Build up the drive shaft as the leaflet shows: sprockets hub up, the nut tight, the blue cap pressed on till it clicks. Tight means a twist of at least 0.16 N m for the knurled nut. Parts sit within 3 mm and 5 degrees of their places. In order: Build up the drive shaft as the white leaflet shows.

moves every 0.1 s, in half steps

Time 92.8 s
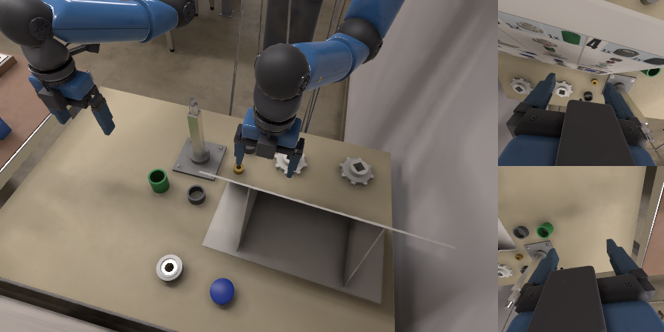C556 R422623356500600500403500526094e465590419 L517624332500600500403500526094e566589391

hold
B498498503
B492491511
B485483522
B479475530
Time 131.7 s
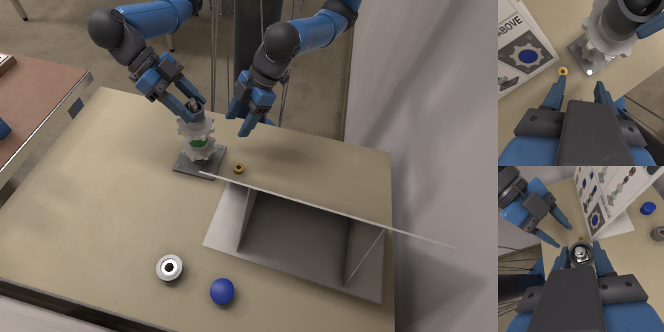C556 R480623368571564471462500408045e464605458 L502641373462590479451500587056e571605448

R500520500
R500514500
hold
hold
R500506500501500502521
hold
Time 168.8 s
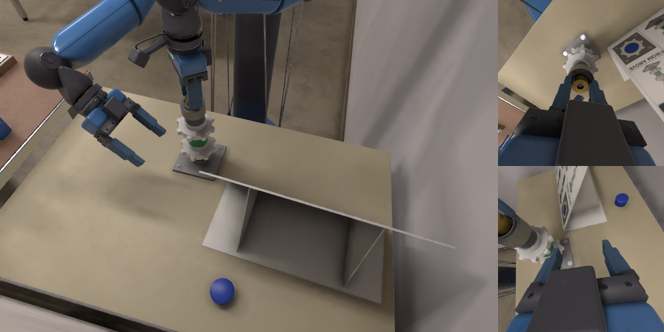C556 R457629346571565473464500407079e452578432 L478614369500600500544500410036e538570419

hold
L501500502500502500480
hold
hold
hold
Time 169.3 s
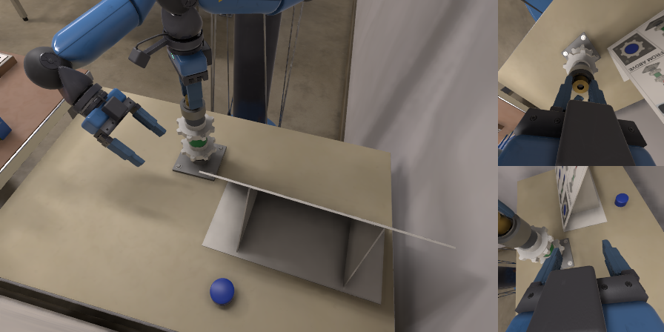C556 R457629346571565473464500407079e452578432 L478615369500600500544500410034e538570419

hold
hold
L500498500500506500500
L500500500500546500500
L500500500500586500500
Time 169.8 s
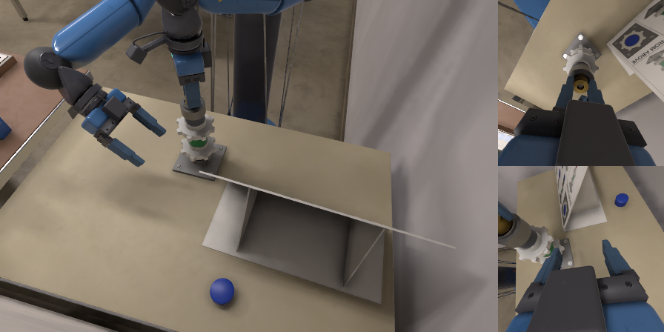C556 R457629346571565473464500407079e452578432 L478615369500600500521500402029e538570419

L500500500500604500500
L500500500500608500500
L500500500500608500500
L500500500500608500500
L500500500500608500500
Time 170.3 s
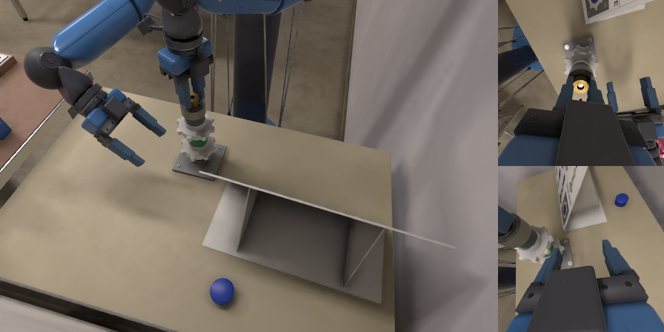C556 R457629346571565473464500407079e452578432 L478615369500600500434500425029e538570419

L500500500500608500500
L501500502500608500500
L501500502500608500500
L501500502502608499500
L501500502502608499500
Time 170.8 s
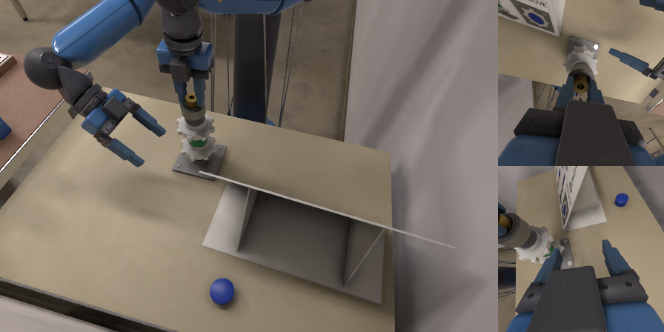C556 R457629346571565473464500407079e452578432 L477615369500600500404500528029e538570419

L501500502500606500500
L501500502500606500500
L501500502500608500500
L501500502500608500500
L501500502500608500500
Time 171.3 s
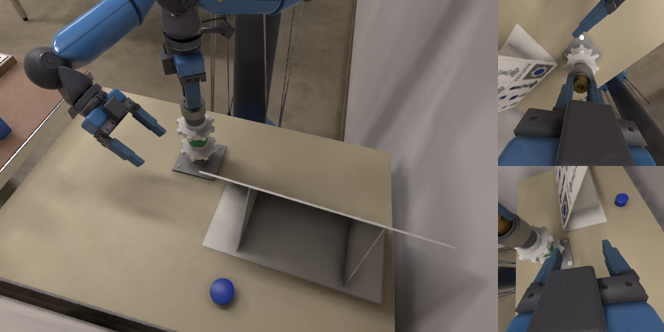C556 R457629346571565473464500407079e452578432 L477615369500600500475500597029e538570419

L503500501500608500500
L503500501500608500500
L503500501500608500500
L502500499500608500500
L502500499500608500500
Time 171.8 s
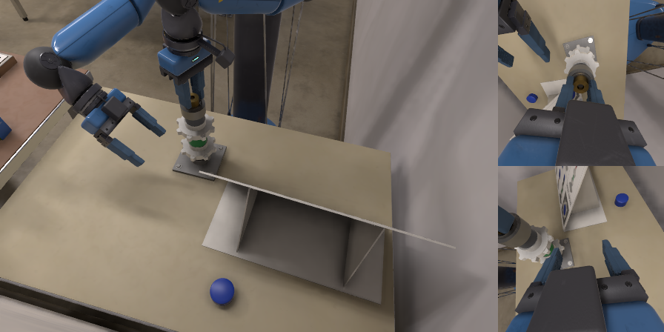C556 R457629346571565473464500407079e452578432 L477615369500600500571500571029e538570419

L502500499500608500500
L502500499500608500500
L502500499500608500500
L500500500500608500500
L500500500500606500500
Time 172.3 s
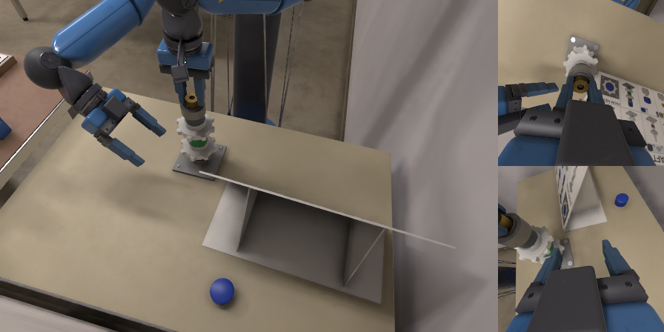C556 R457629346571565473464500407079e452578432 L477615369500600500597500475029e538570419

L500500500500600500500
L500500500500562500500
L500498500500520500500
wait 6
L500496500500500500511
hold
hold
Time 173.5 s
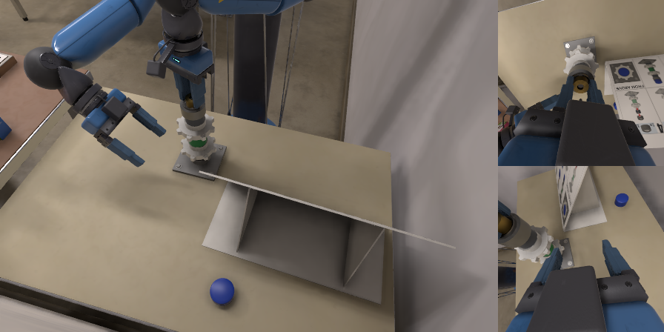C556 R457629346571565473464500407079e452578432 L478615369500600500581500442029e538570419

hold
L500498500
hold
L500500500500476500500
L500500500500434500500
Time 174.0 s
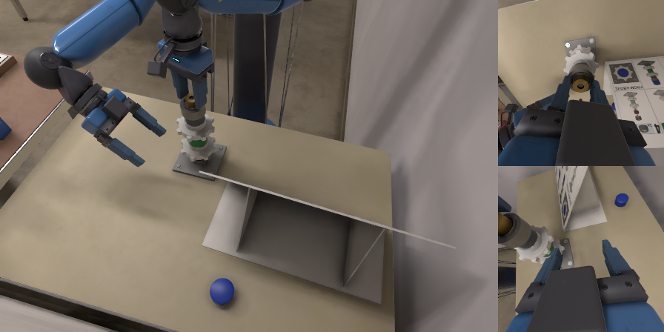C556 R457629346571565473464500407079e452578432 L477615369500600500585500448040e538570419

L501500502500406500500
L501500502500398500500
L501500502500396500500
L500500500500396500500
L500500500500396500500
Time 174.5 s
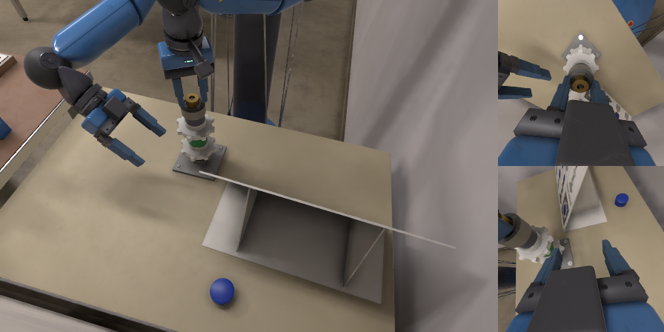C556 R457629346571565473464500407079e452578432 L477615369500600500592500539040e538570419

L500498500500396500500
L500498500500396500500
L500500500500396500500
L500500500500396500500
L501500502502396499500
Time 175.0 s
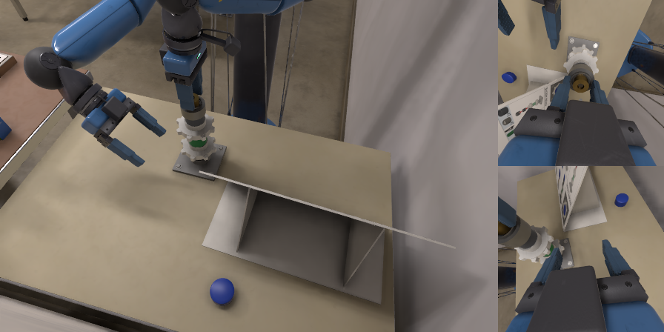C556 R457629346571565473464500407079e452578432 L477615369500600500516500599040e538570419

L501500502502396499500
L500500500500396500500
L500498500500396500496
L500498500500396500500
L500500500500398500500
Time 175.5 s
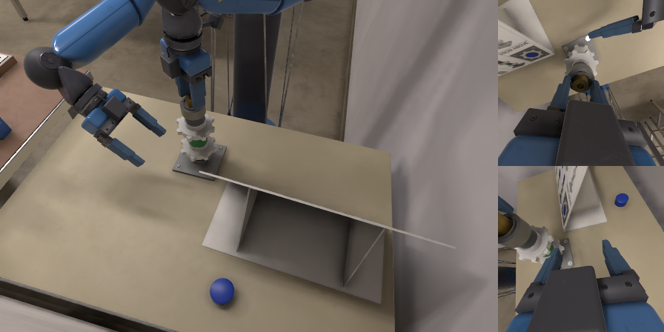C556 R457629346571565473464500407079e452578432 L477615369500600500433500574040e538570419

L500500500500396500500
L500500500500420500500
L500500500500462500500
hold
hold
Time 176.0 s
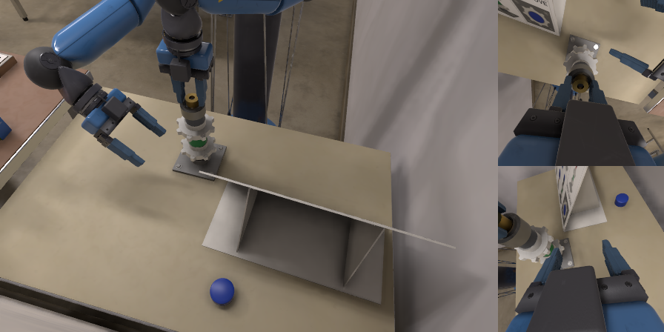C556 R457629346571565473464500407079e452578432 L477615369500600500401500517036e538570419

L501498502500502500480
hold
hold
hold
L500500500500522500500
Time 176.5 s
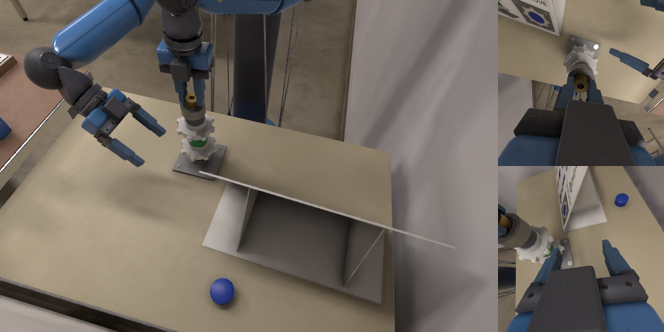C556 R457629346571565473464500407079e452578432 L477615369500600500402500517027e538570419

L500500500500560500500
L500500500500586500500
L500500500500594500500
L500500500500596500500
L500500500500596500500
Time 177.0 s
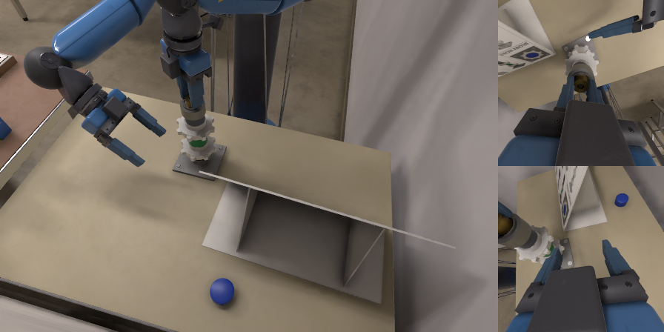C556 R457629346571565473464500407079e452578432 L477615369500600500441500581027e538570419

L500500500500594500500
L500500500500594500500
L500500500500596500500
L500500500500596500500
L500500500500594500500
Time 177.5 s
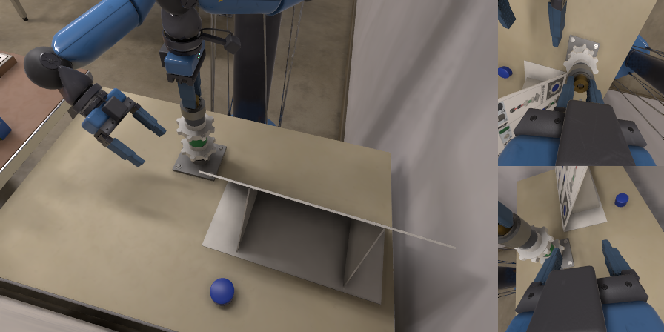C556 R457629346571565473464500407079e452578432 L477615369500600500528500596027e538570419

L500500500500596500500
L500500500500574500500
L500500500500534500500
hold
hold
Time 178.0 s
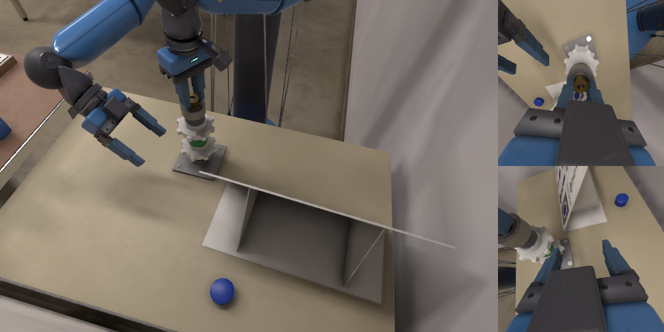C556 R457629346571565473464500407079e452578432 L477615369500600500572500570027e538570419

hold
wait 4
L500500500500532500500
L500500500500562500500
L500500500500570500500
L500500500500572500500
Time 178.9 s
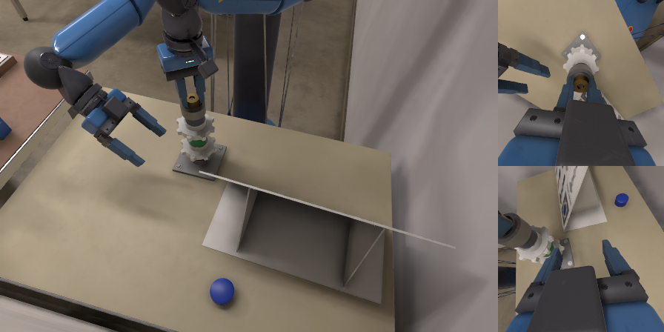C556 R457629346571565473464500407079e452578432 L477615369500600500594500533027e538570419

L500500500500574500500
L500500500500572500500
L500500500500556500500
L501500502500540500500
L501500502500524500500
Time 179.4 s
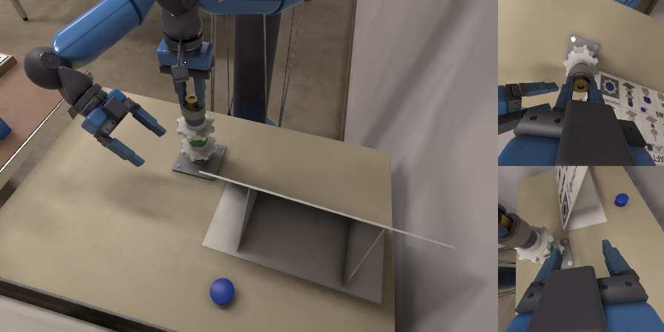C556 R457629346571565473464500407079e452578432 L477615369500600500599500484029e538570419

hold
hold
L500500500500502500521
hold
hold
hold
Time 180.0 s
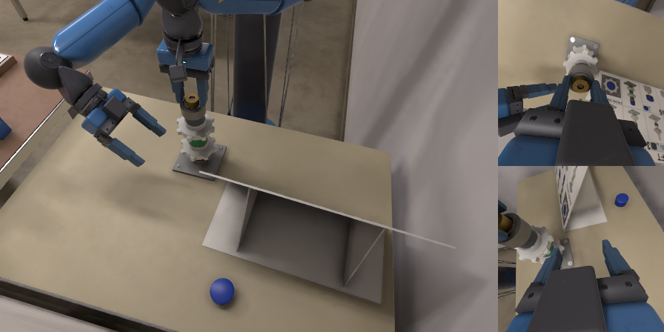C556 R457629346571565473464500407079e452578432 L477615369500600500598500482048e538570419

hold
hold
R500496500 L500500500500494500500
R494478496502500505500 L500500500500462500500
R485458491505502511500 L501498502500430500500
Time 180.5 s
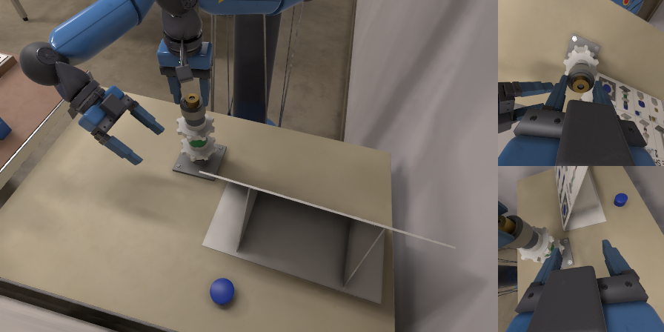C556 R456626345569567473464500407079e452578432 L477615369500600500600500501050e538570419

R479442487507502515500 L501498502500418500500
R479438487507502516500 L500500500500414500500
R484450490504502514500 L500500500500414500500
R490466493501500508500 L500500500500414500500
R495482498502500504500 L500500500500414500500
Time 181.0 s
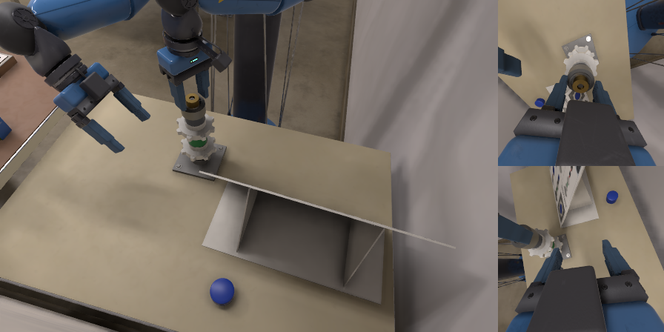C556 R451613343560576475462499407079e451577429 L477615369500600500567500574050e538570419

L500496500500420500500
R500500500 L500478500500452500500
L502458499501482502500
L507456490502490505500
L517464479505486511500
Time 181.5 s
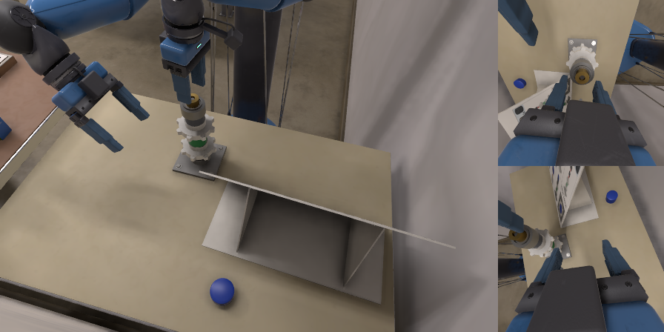C556 R451613343560576475462500407079e451577429 L478607367497600501538500593050e538570418

L539478474506478513500
L559490476505470511500
L569496478503468512500
L574498480500468511500
L577500481501466508500
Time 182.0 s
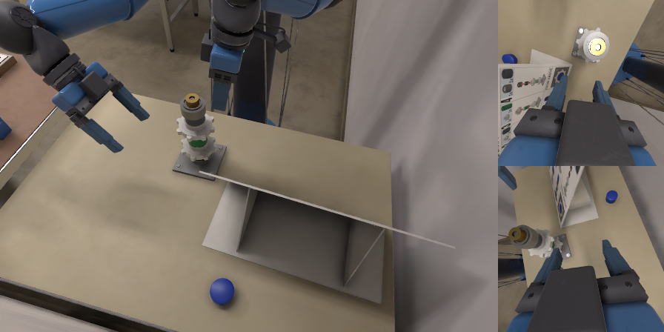C556 R451613343560576475462500407079e451577429 L496605361485599501510500600050e549574419

L574500480501466508500
L573498478499468507500
L574498480499470507500
L564500482499472507500
L553500485498476505500
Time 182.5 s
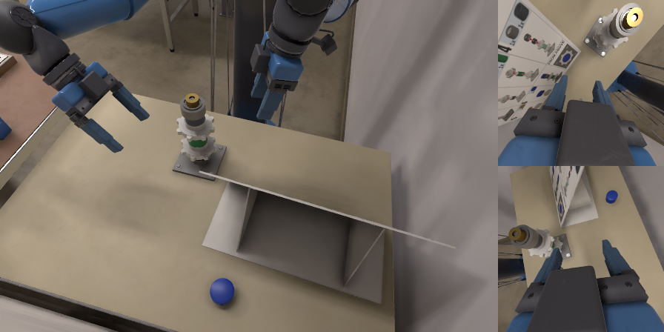C556 R451613343560576475462500407079e451577429 L515605355478597495480500598050e559577424

L537500490499484503500
L526500495501490502500
L514500496
L504500498500498500500
hold
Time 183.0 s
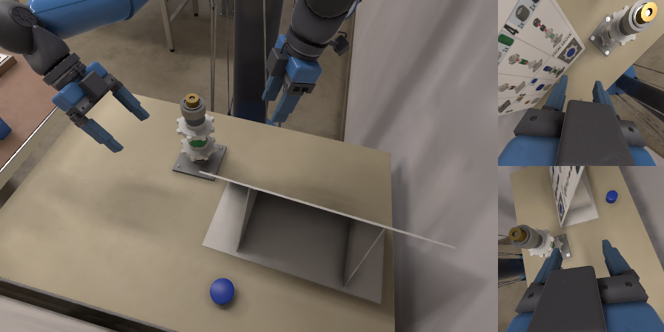C556 R451613343560576475462500407079e451577429 L520605354476597494474500596050e562578426

hold
B502499504
B508497517
B517495533
L499502494500500500500 B524493545
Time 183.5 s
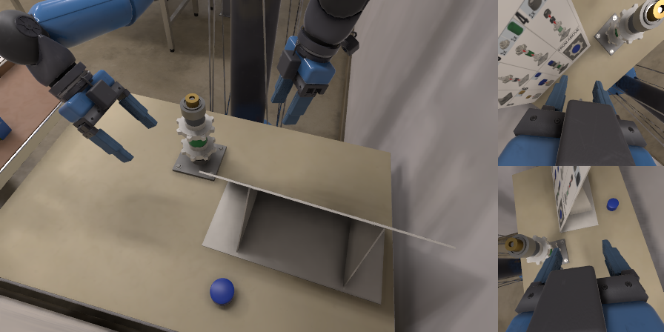C556 R458612334562576479469499405079e452577422 L526604350477597492467500594050e562578425

B526492550
B525492548
L500500500 B520494538
B511497523
hold
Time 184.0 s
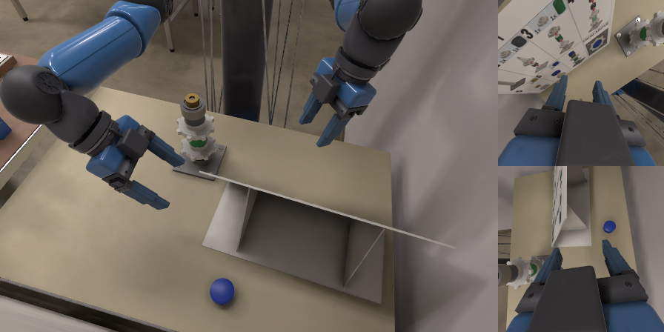C556 R474614315564576489482500402079e456577400 L539605340478597490454499589050e565578421

hold
hold
hold
hold
hold
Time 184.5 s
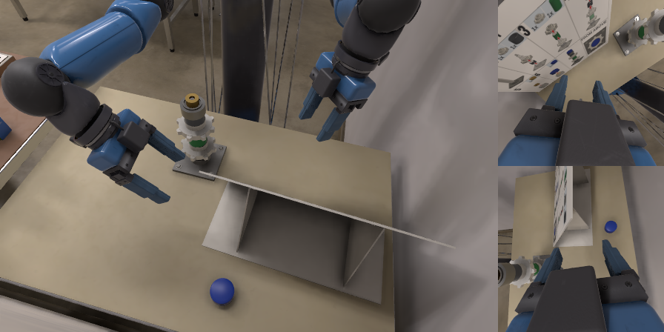C556 R474613317564576488482500402079e456577401 L539605342478597489454500589050e565578421

hold
hold
hold
hold
R500502500 L500502500
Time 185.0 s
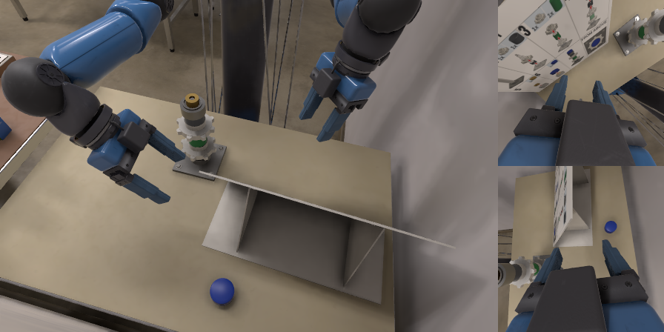C556 R474613317564576488482500402079e456577401 L539604342478597489454500589050e565578421

R499512498e500512500 L499512498e500512500
R499526498e500526500 L501526497e500526500
R500538500e500536500 L500536500e500536500
R500546500e500540500 L500546500e501540502
R501548502e500542500 L501550502e501542502
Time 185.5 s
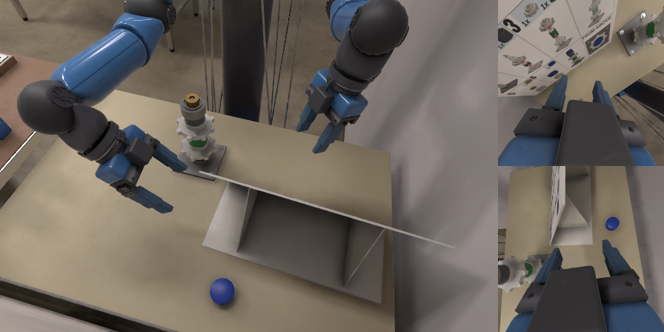C556 R474623317564576488482500402079e456584401 L539614342478597489454500589050e565585421

R500544500e500542500 L501546502e501542502
R500542500e500540500 L500540500e500540500
R500540500e500540500 L500540500e500540500
R500538500e500540500 L500540500e500540500
R500538500e500540500 L500538500e500540500
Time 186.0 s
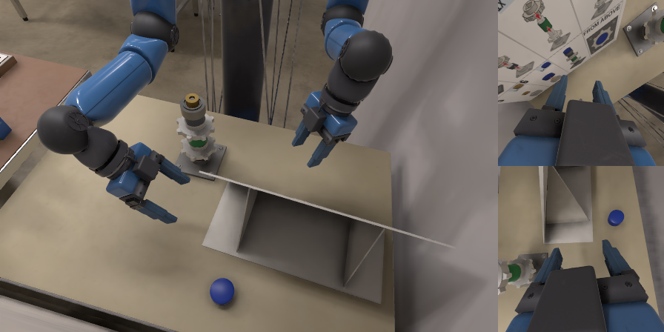C556 R474634317564576488482500402079e456595401 L539626342478597489454500589050e565597422

R500536500e500540500 L500536500e499540498
R500538500e500540500 L501536502e500540500
R500538500e500540500 L500538500e500540500
R500538500e500540500 L500540500e500540500
R500536500e500540500 L498536501e499540498
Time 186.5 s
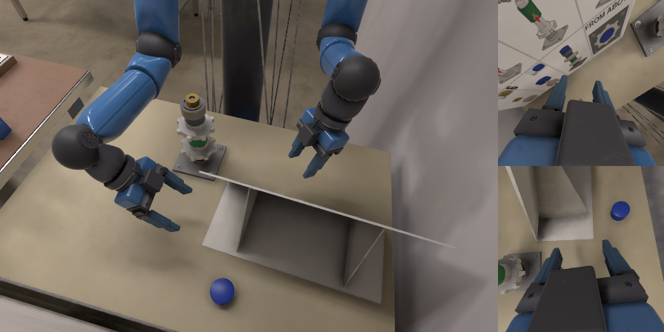C556 R474645317564576488482500402079e456606401 L539637342478597489454500589050e565608421

R500526500e500540500 L498526501e498538496
R500512500e500524500 L500512500e500522496
hold
hold
hold
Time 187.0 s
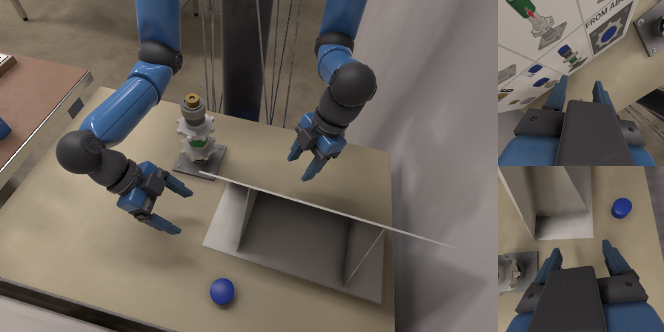C556 R474648317564576488482500402079e456612401 L539639342478597489454500589050e565613421

hold
R500500480501500502500
R498498457
R498496433502502504500
R500498417501502506500
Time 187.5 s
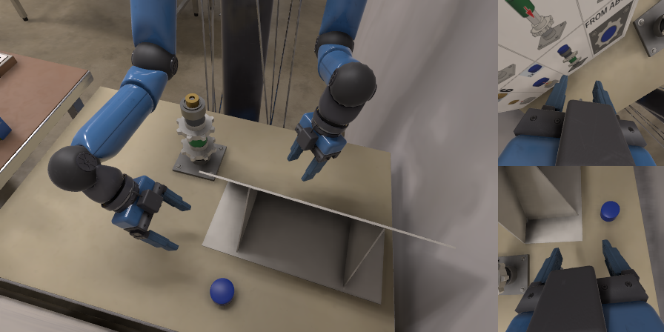C556 R474647305562577488481500402079e455609392 L539639342478597489454500589050e565613421

R505498408501502506500
R514498408501504506500
R538502419501506506500
R561508435501508506500
R575518453501508506500
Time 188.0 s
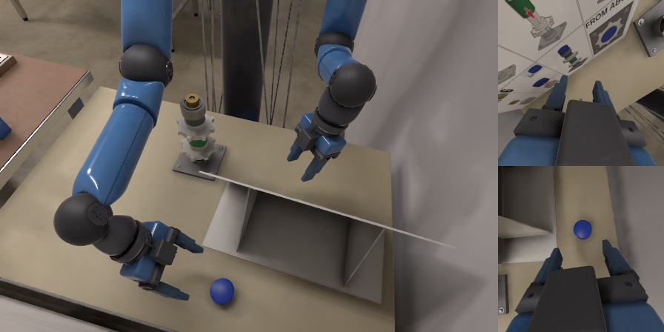C556 R484649284558581487477501403079e456597372 L539640342479597489454500589050e565613421

R576526468500506504500
R562536483499504503500
R544542496499504503500
R527538501
R513526501
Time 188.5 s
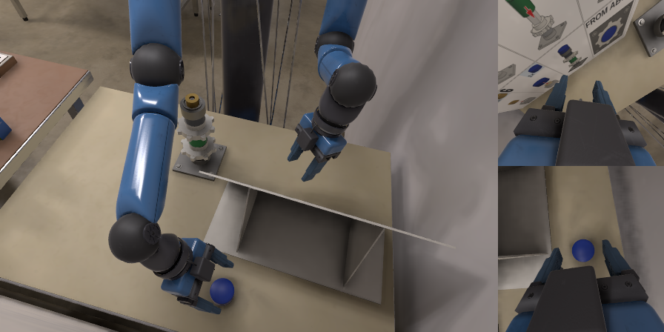C556 R497658280555582486474500403079e463594367 L539640342478597489454500589050e565613421

R504512500
R503504501
hold
hold
R504514498
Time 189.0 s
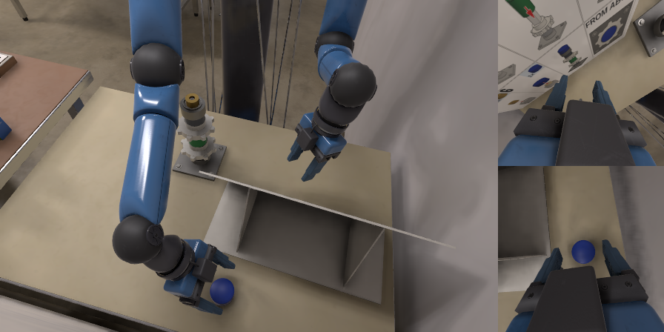C556 R497660280555582485474500403079e464593367 L539640342478597489454500589050e565613421

R505528498500500500485
R507532497
R507530497
R505516498
hold
